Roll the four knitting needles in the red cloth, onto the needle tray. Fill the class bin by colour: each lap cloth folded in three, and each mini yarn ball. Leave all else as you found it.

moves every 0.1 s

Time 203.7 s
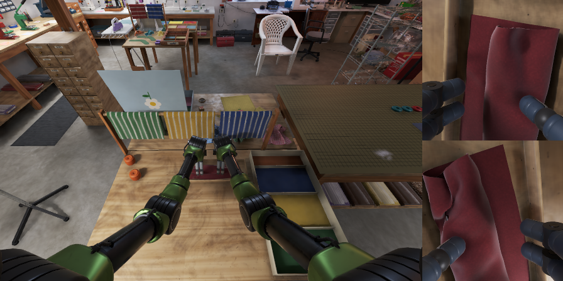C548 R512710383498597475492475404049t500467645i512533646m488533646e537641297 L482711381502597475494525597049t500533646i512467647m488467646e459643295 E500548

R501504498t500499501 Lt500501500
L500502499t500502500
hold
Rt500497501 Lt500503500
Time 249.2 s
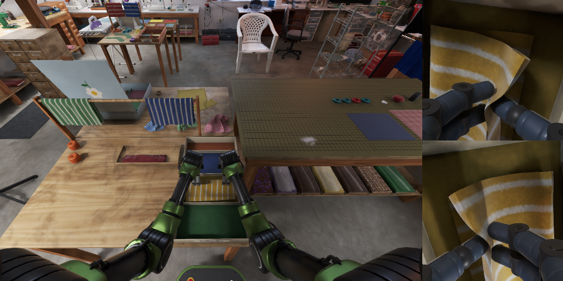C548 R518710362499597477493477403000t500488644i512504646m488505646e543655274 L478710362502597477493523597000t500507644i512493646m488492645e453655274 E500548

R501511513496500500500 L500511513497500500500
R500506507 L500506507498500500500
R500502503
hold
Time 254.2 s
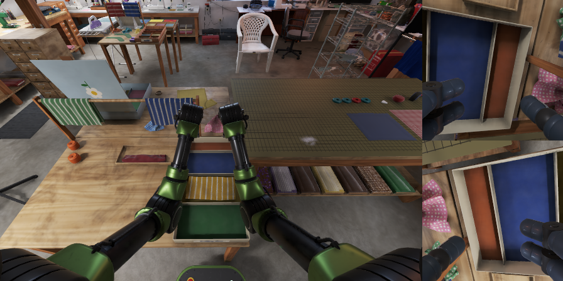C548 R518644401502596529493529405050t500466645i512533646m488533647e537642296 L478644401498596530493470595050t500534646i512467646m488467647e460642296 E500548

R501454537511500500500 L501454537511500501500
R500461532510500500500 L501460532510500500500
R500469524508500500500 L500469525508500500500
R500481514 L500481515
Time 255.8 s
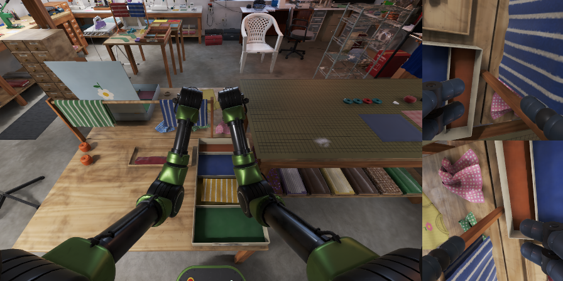C548 R517630413503591540494541409050t500466645i512533646m488533647e538634304 L478630413498591541493459591050t500534646i512467646m488467647e464634304 E500548

B509561499
B510560500
B509555500
B508548500
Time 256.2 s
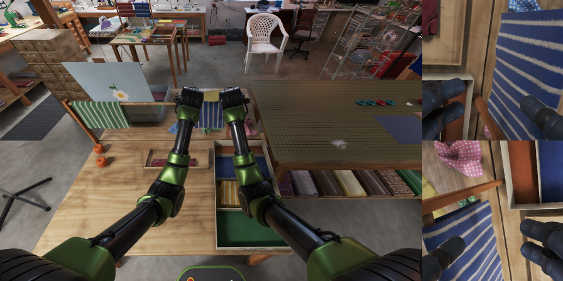C548 R518630413503591540494541409050t500466645i512533646m488533647e539635304 L479630413498591541493459591050t500534646i512467646m488467647e465634304 E500548

B506539500
B504528500
B502515500
hold
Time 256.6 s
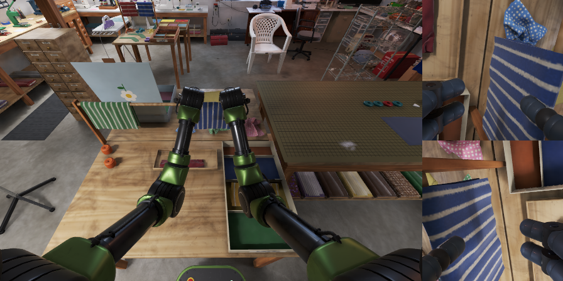C548 R519630413503591541494541409050t500466645i512533646m488533647e538635304 L480630413498591541493459591050t500534646i512467646m488467647e464634304 E500548

hold
hold
hold
hold
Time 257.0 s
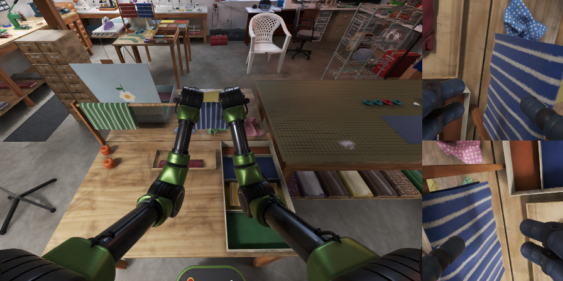C548 R518630413502591540493541409050t500466645i512533646m488533647e534635305 L478630413498591541493459591050t500534646i512467646m488467647e461634305 E500548

hold
hold
hold
hold
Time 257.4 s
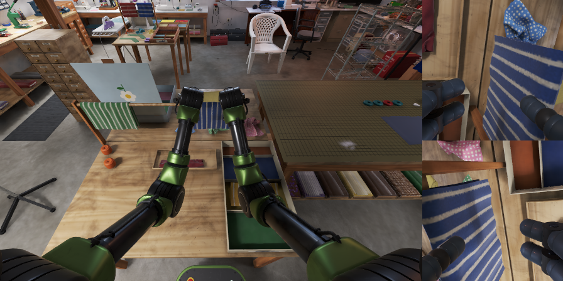C548 R518630413503591541494541409050t500466645i512533646m488533647e535635305 L479630413498591541493459591050t500534646i512467646m488467647e462634305 E500548

hold
hold
hold
R499496507501500500500 L499496507501500500500
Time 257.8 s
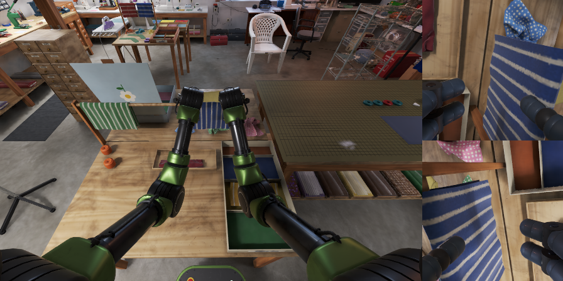C548 R518630413503591541494541409050t500466645i512533646m488533647e535635305 L479630413498591541493459591050t500534646i512467646m488467647e461634305 E500548

R499492517502499500500 L499492516502500500500
R499487531503499500500 L499487530503501500500
R499485542503499500500 L500484540504501500500
R498484548504499500500 L499483547504501501500
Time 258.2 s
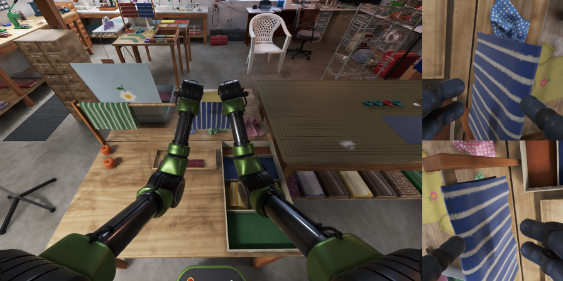C548 R517626424502590543494543410050t500466645i512533646m488533647e535629310 L478626424498590544494456590050t500534646i512467646m488467647e462629310 E500548

R498486550504499500500 L499485548504501501500
R499490549 L498489548
R500493547503499500500 L498493546503500500500
R500498542 L499498542
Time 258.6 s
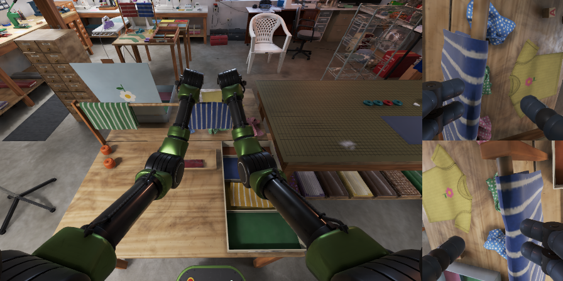C548 R517624441502589545495545411050t500466645i512533646m488533647e534615320 L478623440497589546495454589050t500534646i512467646m488467647e462616319 E500548

R501503535502500500500 L499503535
R501506525 L500507525
R501508516 L499508516
hold
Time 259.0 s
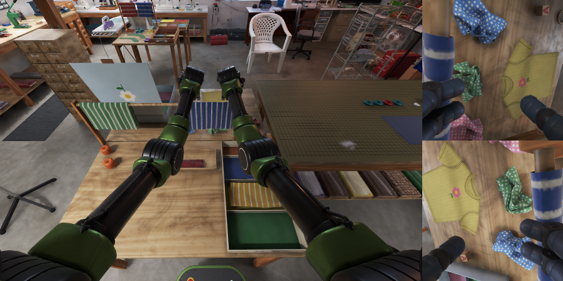C549 R517626450502589546495546411050t500466645i512533646m488533647e534605325 L478626449497589546495453588050t500534646i512467646m488467647e462605325 E500548

L499502502
hold
hold
hold
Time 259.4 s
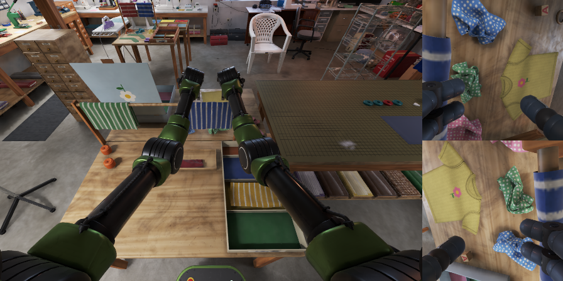C548 R517626450502588547495547412050t500466645i512533646m488533647e534604326 L478626450497588547495453588050t500534646i512467646m488467647e462604325 E500548

R501506501 L501505500
R502511502 L502511502
R502513501 L502513501
R501510498 L501511499
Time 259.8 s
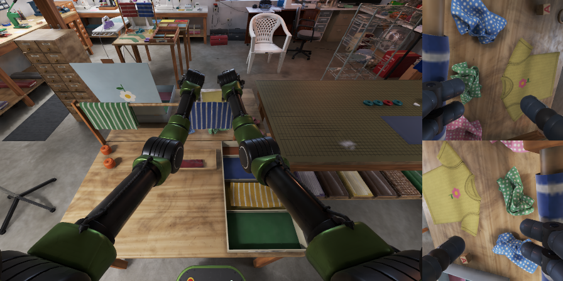C549 R518630451502588547495547412050t500466645i512533646m488533647e534604326 L478629451498588547495453588050t500534646i512467646m488467647e462604325 E500548

R501507496 L500507497
R500503496 L500504496
R500500496 L500500495
R500498495 L500498495
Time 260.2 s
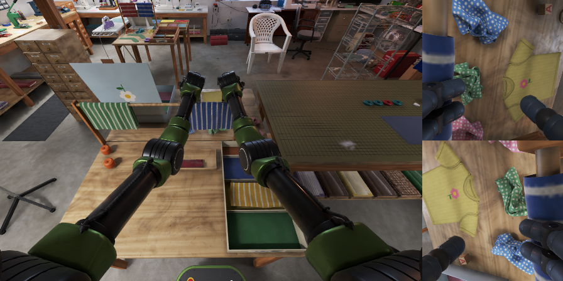C548 R518631451502588547495547412049t500466645i512532646m488532647e535605325 L478631450498588547495453588050t500534646i512467646m488467646e462605325 E500548

R500497494 L500497494
R500496493i500502501m500501500 L500496493
R500496492 L500496492
R500496491 L499496491
